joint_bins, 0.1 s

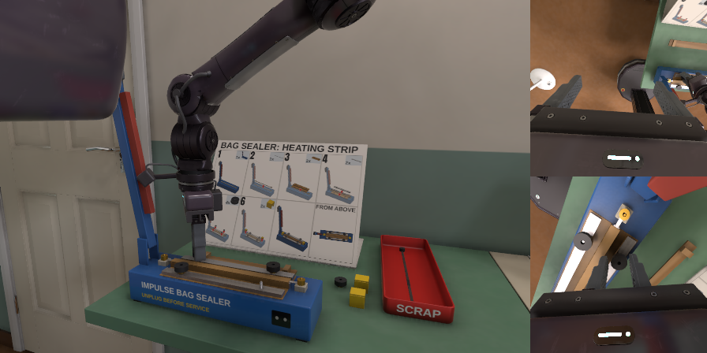R joints 92 13 -121 101 -60 -4 50, 392 -26 87, 0 0 -100, 80 59 0, 32. L joints 140 43 -131 95 -85 34 131, 494 289 402, 0 0 -100, 0 -100 0, 110. Torso joints 816. Base. Camera -130 -349 341, 92 33 -18, 34 -94 0

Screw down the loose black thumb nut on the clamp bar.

133 125 123 130 133 132 93 73 129 128 128 127 127 129 127 255 126 128 128 128
